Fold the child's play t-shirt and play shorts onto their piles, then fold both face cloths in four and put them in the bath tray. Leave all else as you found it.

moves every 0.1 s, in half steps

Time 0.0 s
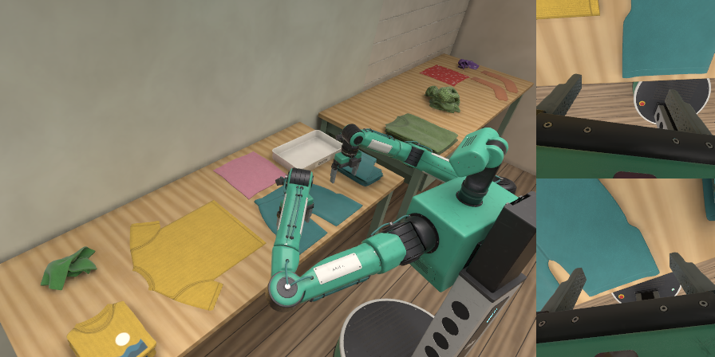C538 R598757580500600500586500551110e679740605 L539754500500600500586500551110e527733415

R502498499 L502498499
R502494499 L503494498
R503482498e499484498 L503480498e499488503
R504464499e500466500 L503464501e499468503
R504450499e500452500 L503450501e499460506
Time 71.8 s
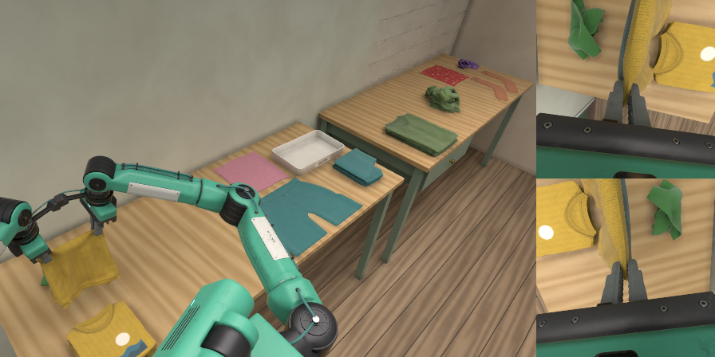C538 R390710442476597500431483570008e492686452 L365712419500597525569517430007e357673314

B496510500
hold
hold
hold
hold
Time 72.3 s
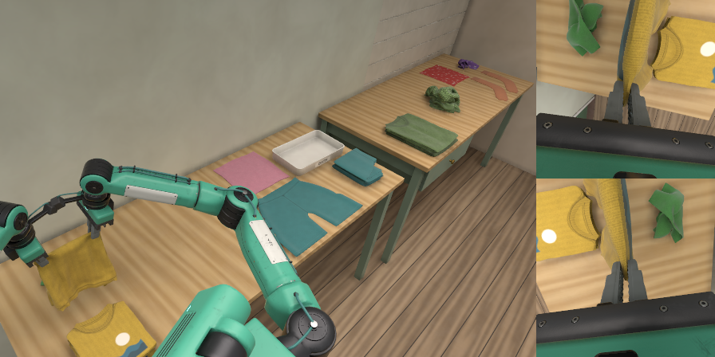C538 R390710441475597499431483570008e491686450 L365712417500597524569517430007e355673312

hold
hold
hold
hold
hold
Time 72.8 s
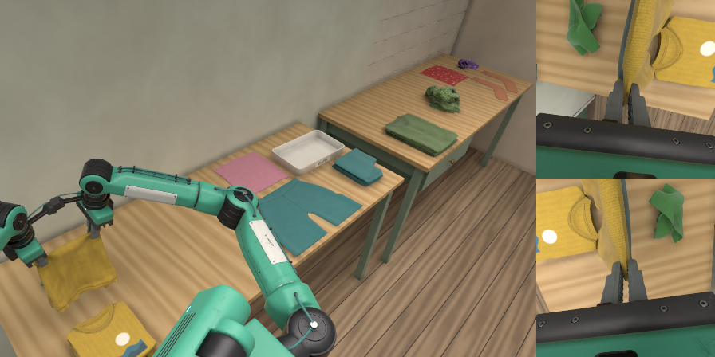C538 R389710440475597500431483570008e491686450 L364712417500597524569517430007e355673312

hold
hold
hold
hold
hold
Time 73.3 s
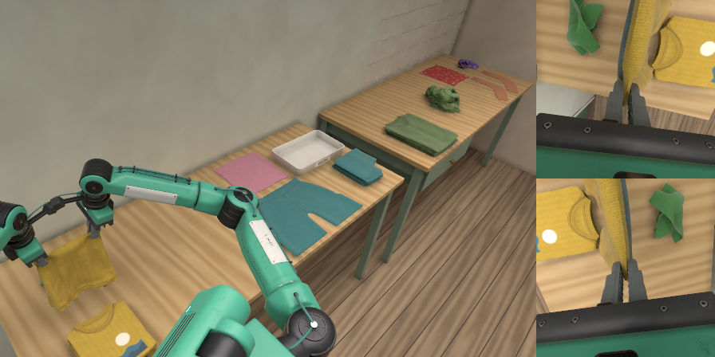C538 R389710440475597500431483570008e491686450 L365712417500597524569517430007e355673312

hold
hold
R491522504 L491518501
R478544507 L482540502
R479556504500502500500 L481552501
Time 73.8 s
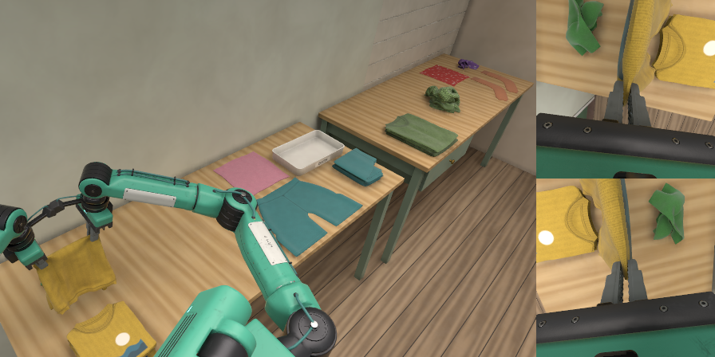C538 R388713441475597500431483570008e489689449 L363715417500597524569517430007e355675312

R486552500 L491552497
R497550492 L502550492500502500500
R504548488501500502500 L507548488e493524493
R512538485504500502500 L510538486502500503500e493514490
R518526483505500504500 L516526484505498504500
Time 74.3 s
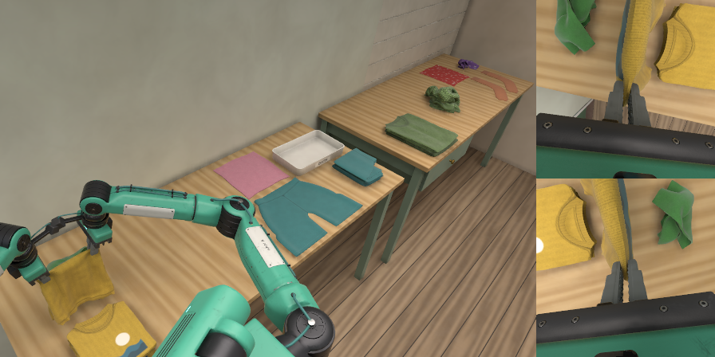C538 R386728440475597501431482570008e490696450 L362729416500597525569518429007e352681309

R529514471505500504500 L527516475505500504500
R537510461506500506500e530506513 L534512465506500506500e493506490
R539510457504500507500 L537510461506500506500e489502469
R540510459504500507500 L537510461507500507500e490500471
R541514463507500507500 L536512464507500507500e491500472
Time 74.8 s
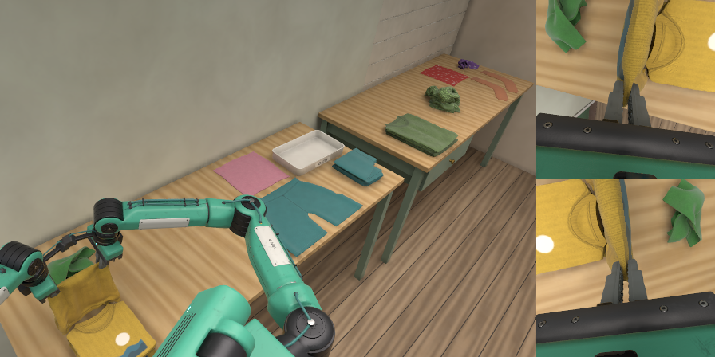C538 R394732431470595506433474570008e499698454 L370733408495595530568525431007e349681301

R541520463507500507500 L534518465507500507500
R539520465507500507500 L533518466507500507500
R538520463507500507500 L532520465507500507500
R538522463507498507500 L532522465507500507500
R537524466507500507500 L532524465507500507500
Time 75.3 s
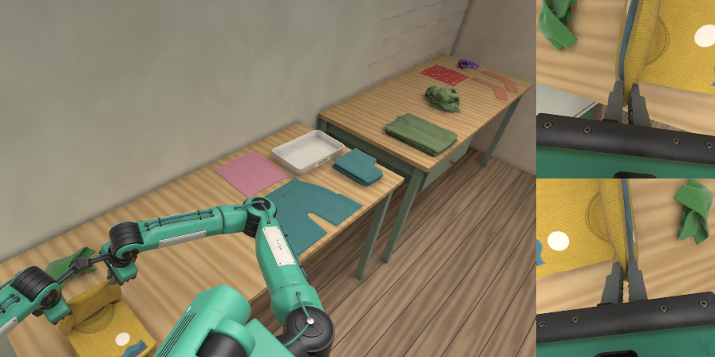C538 R404738422463592512435465567008e506702456 L378739399488592536565535433007e347683294

R537524466507500507500 L533524466507500507500
R537526466506500506500 L534524468506500506500e497506488
R534530465506500506500 L534526468506500506500
R533530466506500506500 L534528468506500506500
R533532466506500506500 L534532468506500506500
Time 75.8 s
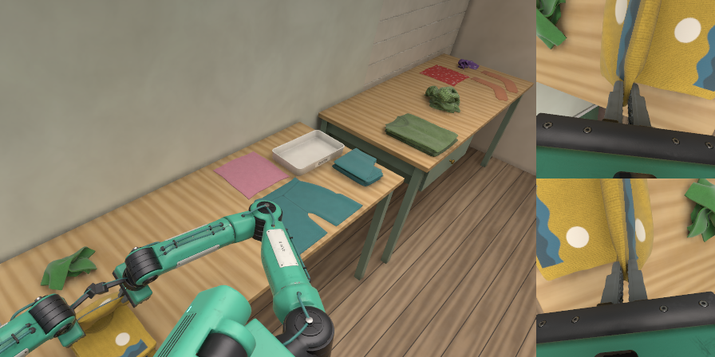C538 R412745414458589518437457565008e511706457 L386745391484590541563542435007e346685290

R531532467506500506500 L532532469507500507500
R532530472506500506500 L532532469507500507500
R529530476506500506500 L532528472506500506500
R528530474506500506500 L530526473506500506500
R527530472506500506500 L527528472504500507500
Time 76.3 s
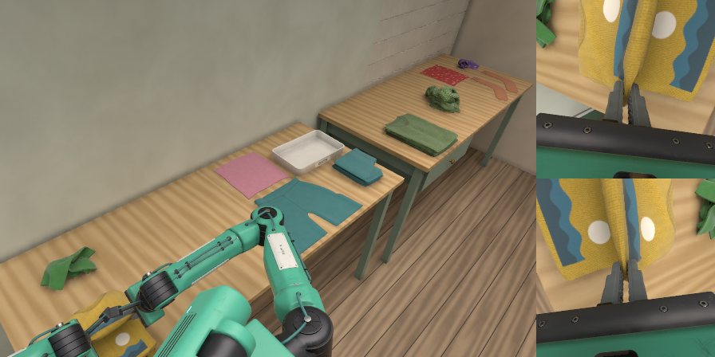C538 R421754406453585523440450563008e513712457 L395754383478585547561550438007e346691289

R526528473505500504500e502514499 L523528473503500505500e501516504
R523526477505498504500 L522528476505500504500e501518504
R522526478505498504500 L522528476505500504500
R522528478505500504500 L524528475505500504500
R522526478505500504500 L523526477503500505500
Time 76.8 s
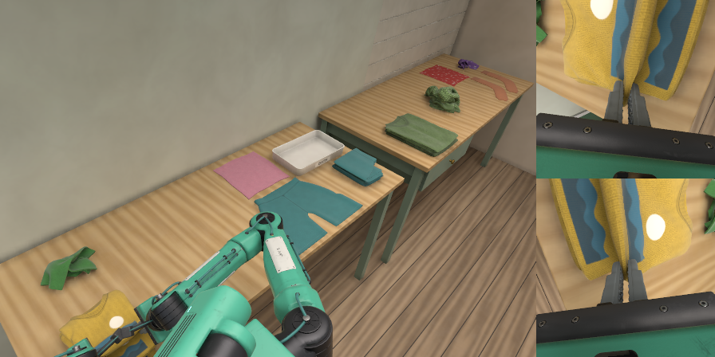C538 R426761400449582527442445560008e513717456 L400762377475582551558555440007e345697290

R520522479505500504500 L522522478503500505500
R518520481 L518518481
R517518482 L516516484
R517516482 L514516486501500502500
R516516484 L516512487
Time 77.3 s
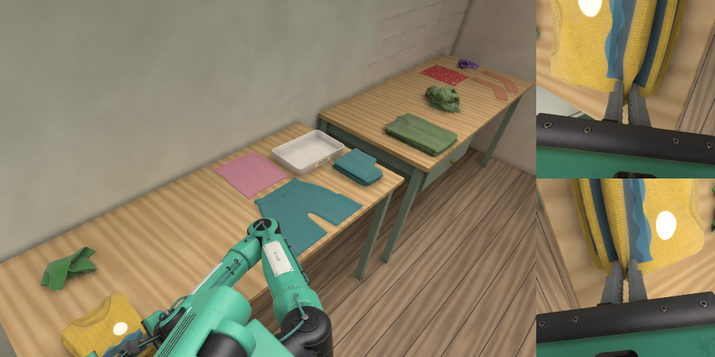C538 R431767395448581528443442559008e512722455 L405768373473581552557557441008e346702292

R511508491 L511508491
R504502495 L506504494
hold
R502500499
hold
hold
R502500499
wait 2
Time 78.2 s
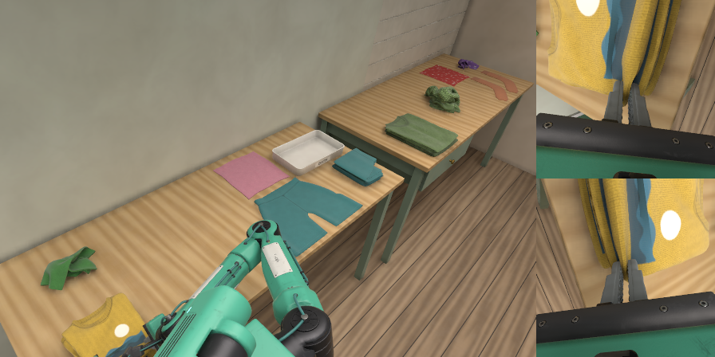C538 R432769394448580528443442559008e512723455 L406768372472580553557558442008e346703293

R502500499
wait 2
R503496498499500498526 L503498498498500497526
R503494498 L504496495497500495500
R502492496496500498500 L504496495495500496500
R501494497496500498500 L503492498496500498500
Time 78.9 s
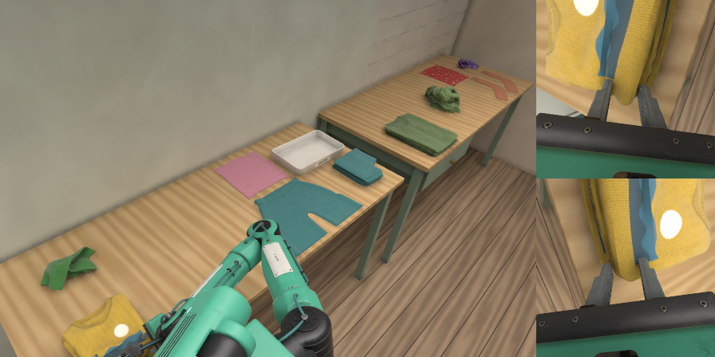C538 R432768393449582527442444560034e512723455 L406768371474582551558555440034e346703292

R502496499
R502498499 L502496499499500498500
hold
hold
hold
hold
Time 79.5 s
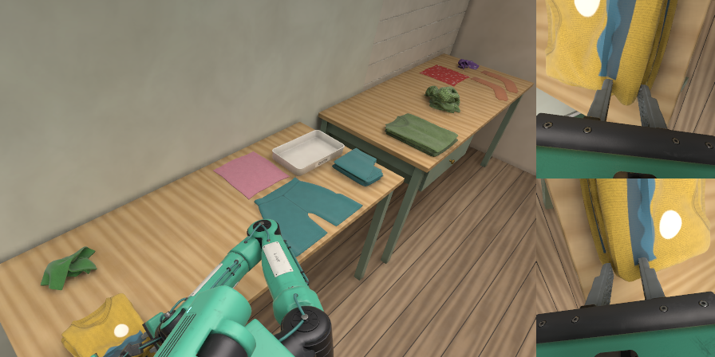C538 R432768393449582526442445560034e512723455 L406767371475583550558554440034e346702292

R511492491494500494500 L509494492495500496500
R517486482491500489500 L516488484492500491500e500480500
R518478481489500488500 L518478483488500489500
R518476483487500487500 L518474483487500487500
R518470483484500487500 L516468484486500486500
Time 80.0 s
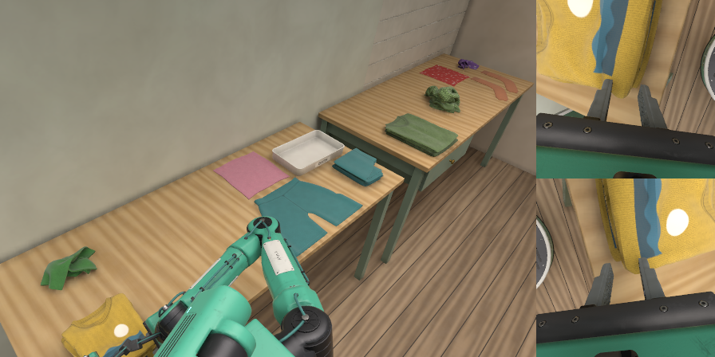C538 R436763390458589518437457565034e512720455 L410763367483589543563543435034e346697292

R519464482483500485500 L516462484482500483500
R514458486483500482500 L511456491482500483500
R507454493482500481500 L507454496483500482500
R501448497481500482500 L503448498483500482500
R498442501482500483500e498462504 L500442500482500483500
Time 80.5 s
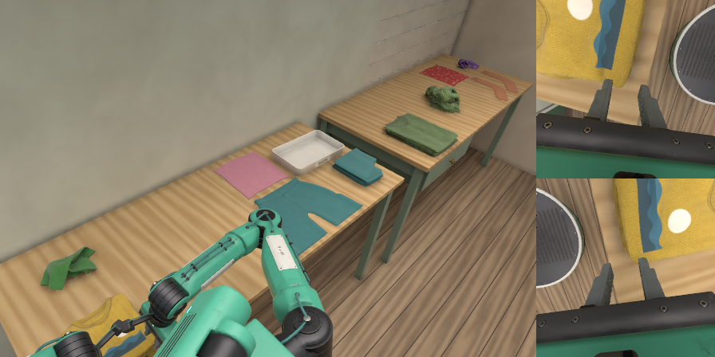C538 R438751388472596503432478570034e511713456 L412751366497596528568522430034e346688288

R499438506483500482500 L498436504482500483500
R497436507484500484500 L494436506483500482500
R498456504489500491500 L495458503489500488500
L498484501
hold
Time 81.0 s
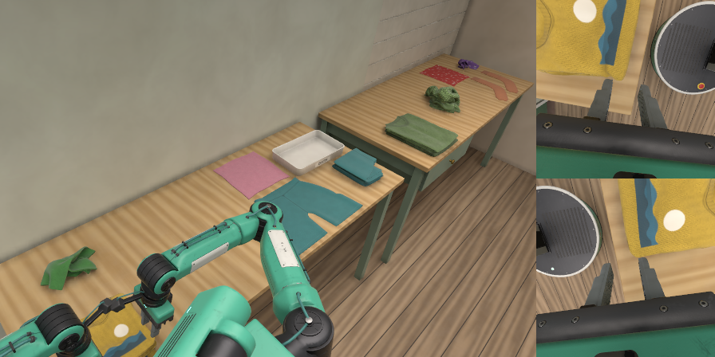C538 R437741389481598494431491571034e510706457 L410741367507598518569508429034e346683287

hold
hold
hold
L502500499
L502502499
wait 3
B500499500
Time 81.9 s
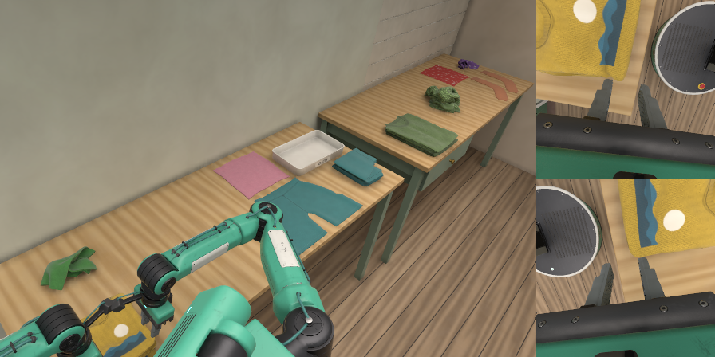C538 R437741389481598494431491571034e510706457 L410741367507598518569508429034e346684287

B500495500
R502498499 L502498499 B501490500
B501484500
B501478500
B502473500
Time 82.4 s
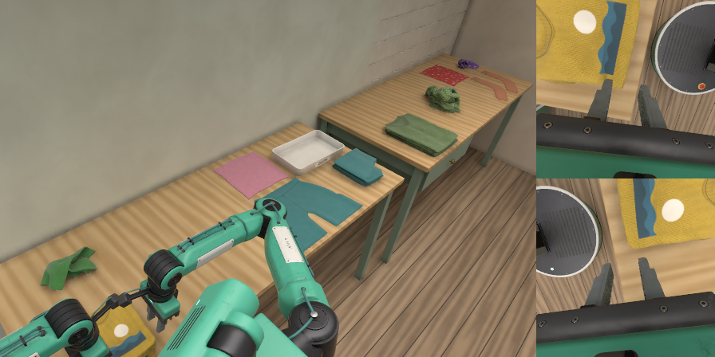C538 R441741393481598494431491571034e515706462 L414741371507598518569508429034e350684292

B502468500
B502463500
B503458500
B504453500
B503448500
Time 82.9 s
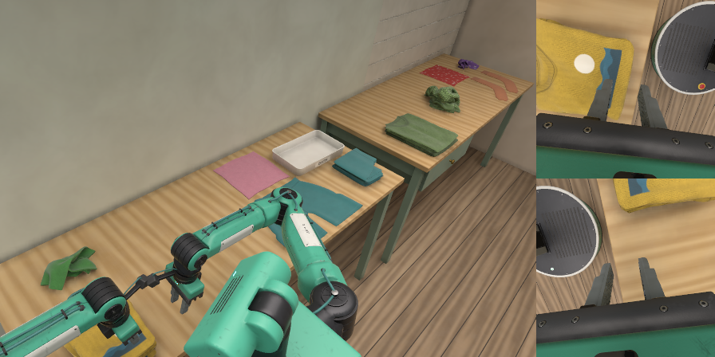C538 R453741406481598494431491571034e528706477 L426741384507598518569509429034e364684307

B503444500
B504440500
B504437500
B504434501
B504432500
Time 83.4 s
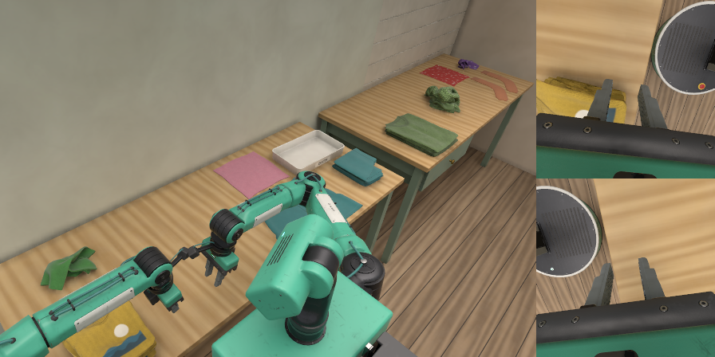C538 R476741432481598494431491571034e550706500 L450741410507598518570508429034e385684330

B505429500
B505427500
B505426500
B505424500
B505423501
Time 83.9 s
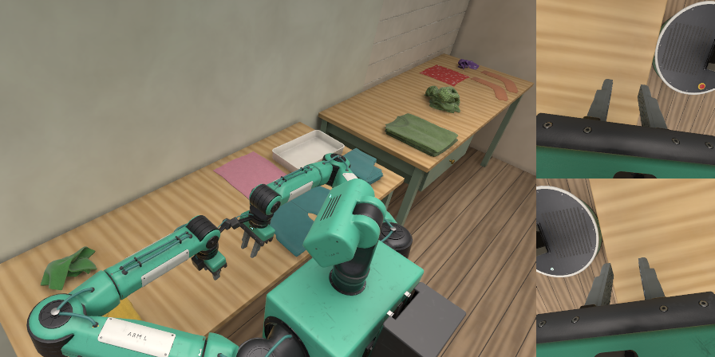C538 R502741460481598494431491571034e575706529 L475741439507598518570508429034e411684359

B505424500
B505423500
B505423500
B505424500
B505427500
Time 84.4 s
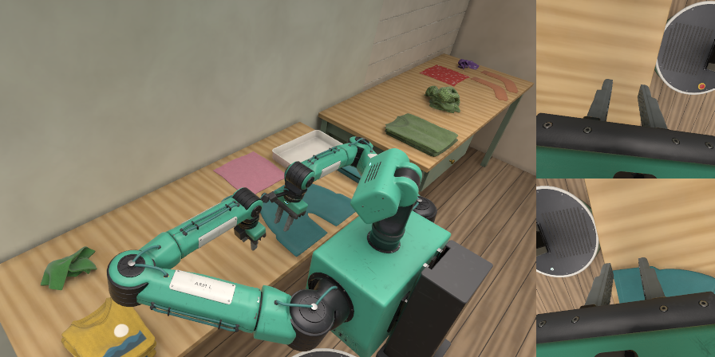C538 R529741491481598494430491571034e602706559 L503741469507598518570508429034e438684388

B504428500
B504430500
B504433500
B504436500
B504439500
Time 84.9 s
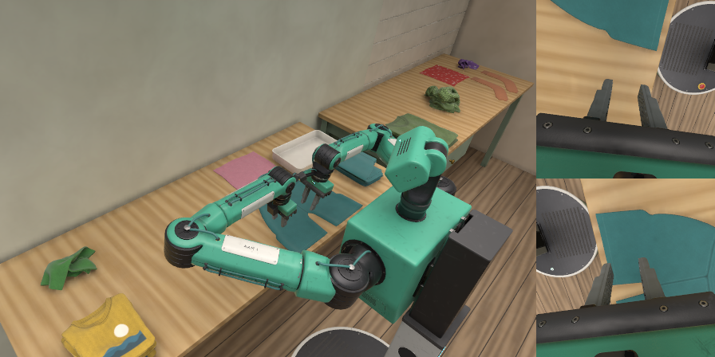C538 R552741515481598494430491571034e627706586 L525741493507598518570508429034e463684415

B504442500
B504446500
B503450501
B503455501
B502460500
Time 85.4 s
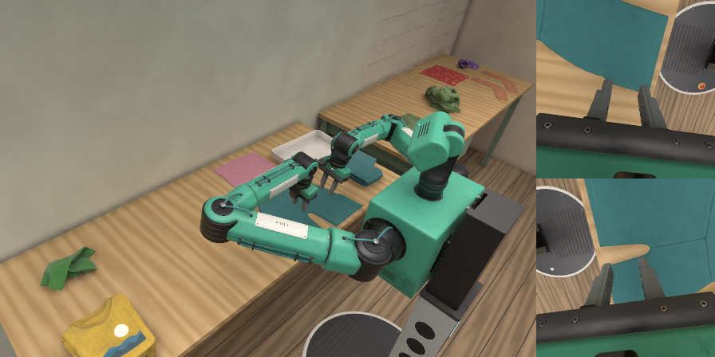C538 R572741538481598494430491571034e645706606 L546741516507598518570508429034e482684435

B502465499
B502469500
B502475500
B501480500
B501486500
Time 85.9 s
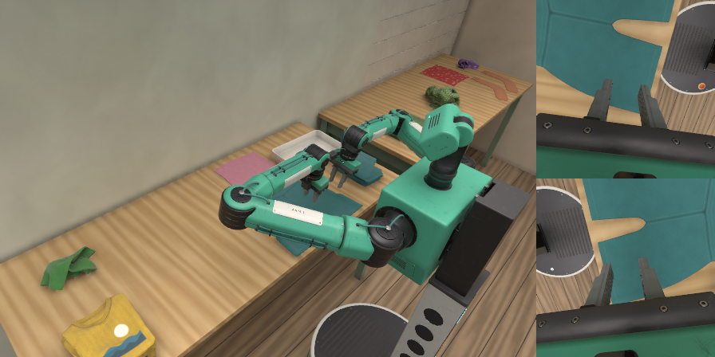C538 R583741549481598494430491571034e656706617 L556741528507598518570508429034e492684447

B501492500
hold
hold
hold
hold
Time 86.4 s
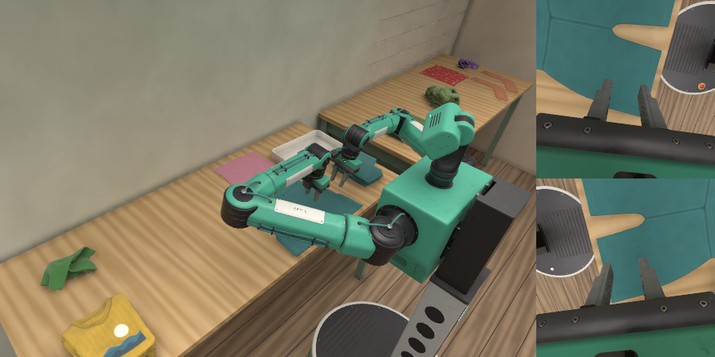C538 R584741550481598494430491571034e657706619 L557741529507598518570508429034e493684448

hold
R494506487498514497496 L484504513497486499496
R484512472497528495500 L468510524493472497500
R477516465496534493500 L459514529492466496500
R478516464496534493500 L458514530492466496500
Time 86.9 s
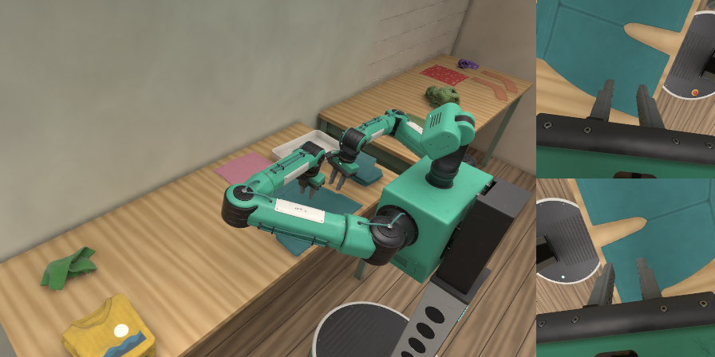C538 R581743546483598495442495582030e650707617 L552743533506599515580504440030e493685450

R478516464496536493500 L458514530493464497500
R478518464496536493500 L459516529493464497500
R476518463494534492500 L459520529493466497500e502508518
R474518464494534492500 L462522530493466497500e502504518
R471518464496534493500 L465522530493466497500
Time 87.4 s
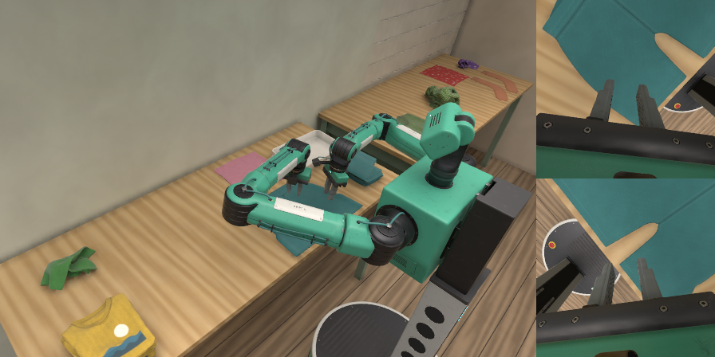C538 R574748537489599495471502596030e637710611 L540748541505599510595498469030e493687454

R473522463496534493500 L467522529493466497500
R473522463496534493500 L466522528493466497500
R472524461496534493500 L464524529495466496500
R471524457498534494500 L465526530496464498500
R469528453499536496500 L465526530496464501500
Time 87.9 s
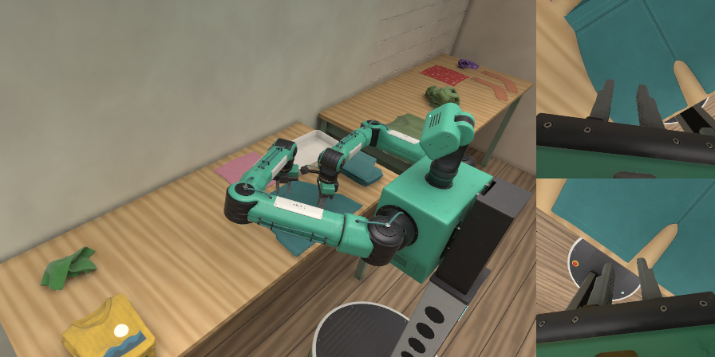C538 R567754528493600494499506600030e624714603 L531754548506600506600494497030e494690459

R464528449501536497500 L465526530496466501500
R461530444501534497500 L461528531497464502500e508506531
R458532441502534496500 L459530529497464502500e508510531
R457534439502536496500 L461530531498466504500e508516531
R457534439503536498500 L462536530495466503500e511518534
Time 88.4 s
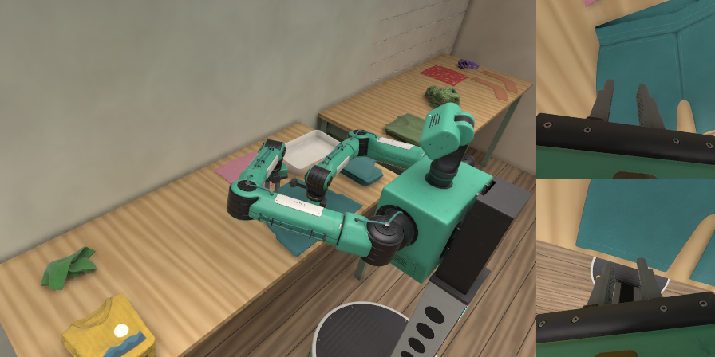C538 R555763512497600498535503594030e609719589 L520763557503600504595496532030e496693466

R460534443502534499500 L464536529495464503500
R465534451501534497500e463516448 L467536527497464502500
R470534462501536497500e473514456 L471536522498466504500
R478536471502532499500 L478536514498468504500
R487538480502528499500 L488538508497470502500
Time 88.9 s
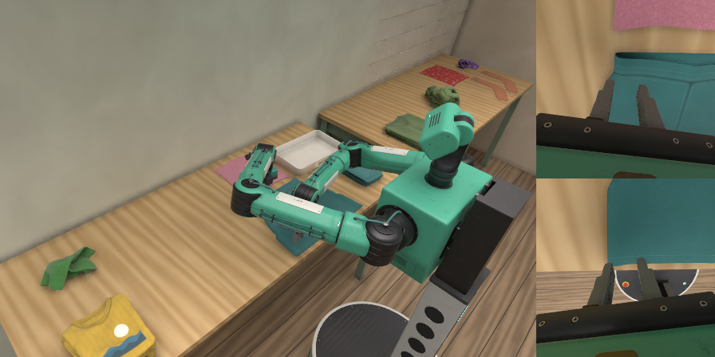C538 R545773501500600500562500578030e600724576 L511773563501600500580499560030e499697473

R494540487500522500500 L493538504498476501500
R497538492500518500500 L498536504501484502500
R502524496 L501522502501492502500
L503506501
hold
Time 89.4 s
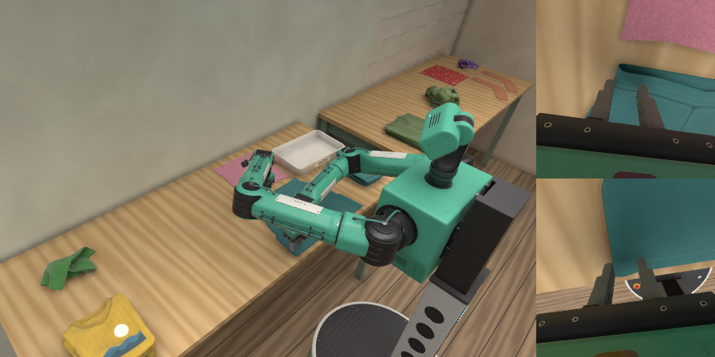C538 R544781499501600500572499570030e600729573 L510781564500600500572500570030e499702475

hold
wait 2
L503496501
R504496502 L503494501
hold
hold
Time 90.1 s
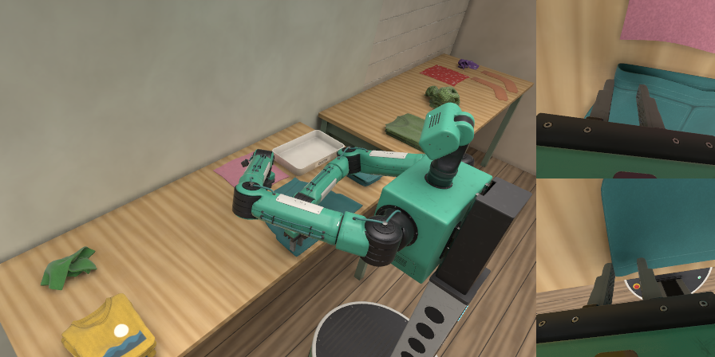C538 R544781499500600500571500570030e600729573 L510780564500600500572500570030e499701475

hold
R500506500 L503506501
R501512502 L504512502
R503514501 L507516503
R504512502 L504516502
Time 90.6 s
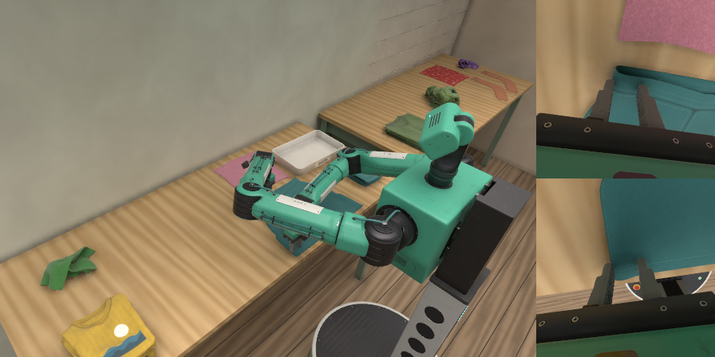C538 R544783499500600500571499570030e600730573 L510783565500600500572500570030e500703476

R503512501 L503514501
R503512501 L503512501
R503514501 L504512502
R503512501 L504514502
R503508501
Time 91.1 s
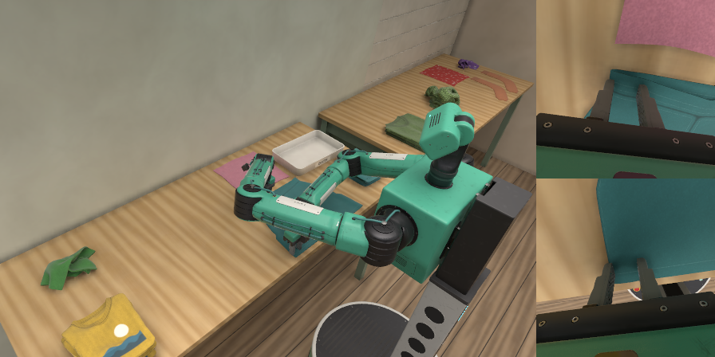C538 R544787499500600500571500570030e601732573 L510786565500600500572500570030e500705476

hold
hold
hold
R503500501500500500497 L503506501500500500497
R504502502
R507502503498500501497 L506504501500500500497
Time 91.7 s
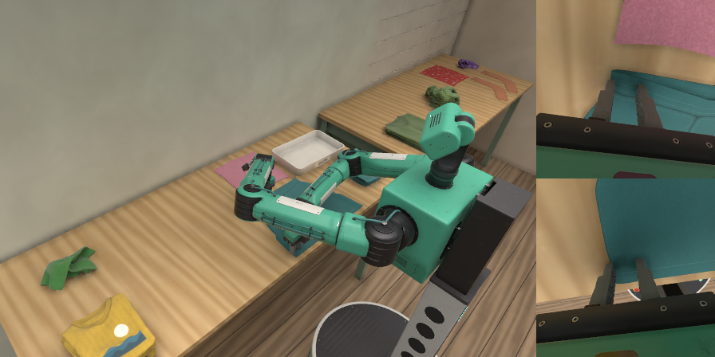C538 R545787500500600501571499570024e601732573 L510786565500600500572500570024e500705477

R507502503 L507504503
R507502503500500500497 L507504503500500500497
R507502503 L507504503
R507504503500500500497 L507506503500500500497
hold
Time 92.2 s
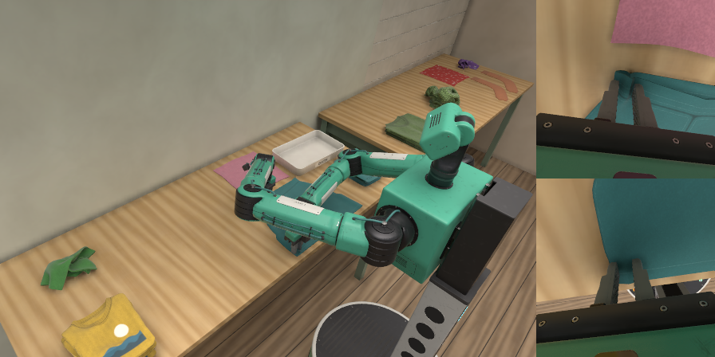C538 R545787500500600500571500570018e602732574 L511786566500600501572500570018e500705477

R505504504500500500497 L506506501498500501497
R505504504 L506506501
R505504504500500500497 L506506501500500500497
R505504504 L505506504
R507504503500500500497 L505506504499500498497
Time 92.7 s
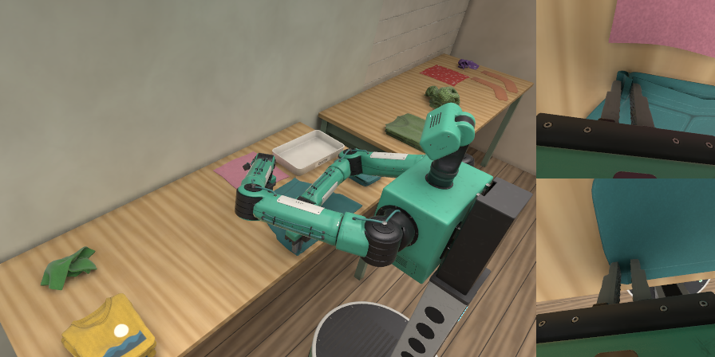C538 R546787501499600500571500570013e602732575 L512786567500600500572500570010e501705478

R508504504 L507506503
R508504504499500498497 L507506503500500500497
R508504504
R507504503500502500497 L507506503
hold
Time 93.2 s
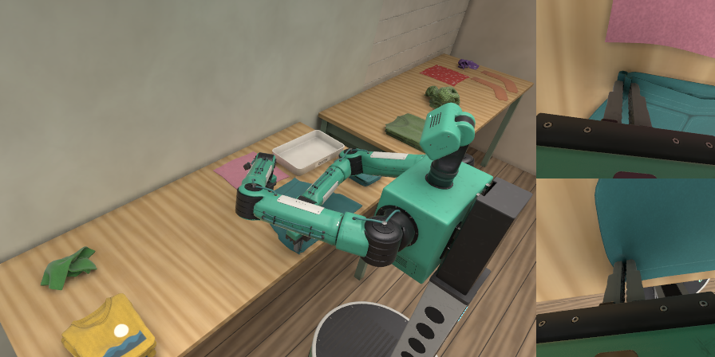C538 R547787502499600500572500570004e603732576 L512786567500600500572500570009e501706478

R504504502500500500497
hold
hold
R504504502 L506504501
R505498504 L507502503
R509478506 L508492504e504490509
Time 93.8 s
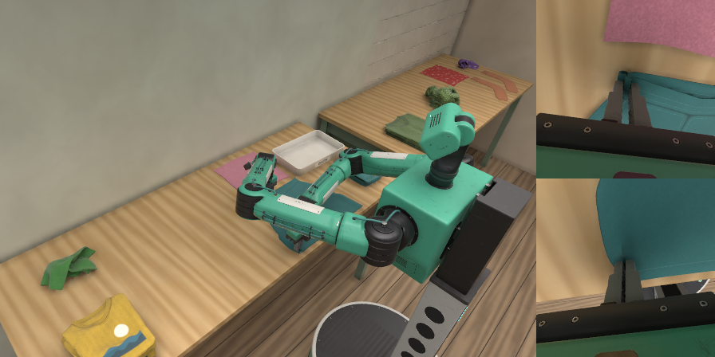C538 R547786502499600500572500570002e603732576 L513786568500600500572500570009e501706479

R514454510 L509478503e502484506
R518432512e502466521 L512464507
R521426517e504462524 L513458508
R527432523e510464529 L516460513
R533444531 L520466516
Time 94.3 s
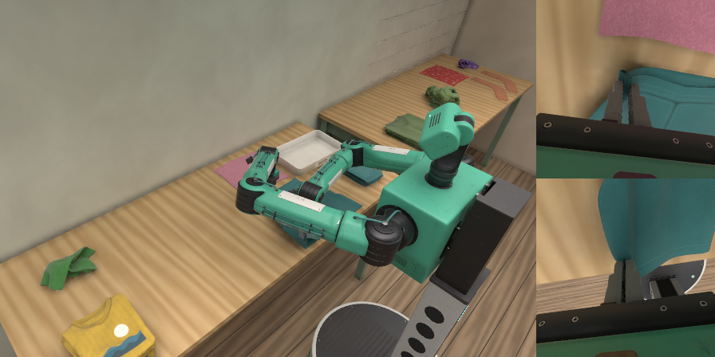C538 R551771506499600500572500570002e605724582 L515779569500600500572500570008e502701480

R537448533 L523468521
R539446534 L523470521
R539444534e525464538 L523472521
R539446537e526438543 L523472521
R539450537e530442542 L522470519
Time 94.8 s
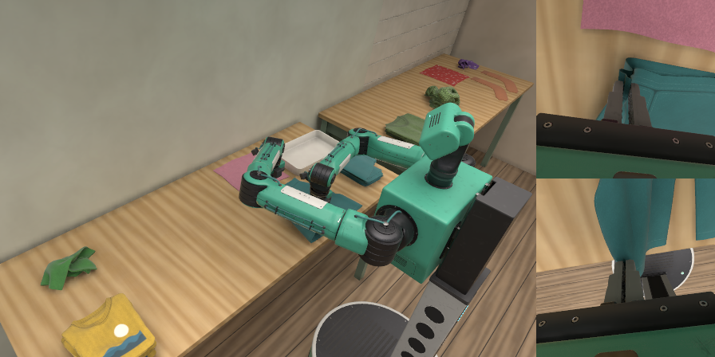C538 R560757515499600500572500570002e611714592 L520771575500600500572500570008e504698485

R539450537 L519470518
R538452535e536466536 L521470520
R539454534e535444534 L521474520
R543458536e543446539 L522476522e517494529
R547466541 L525480524
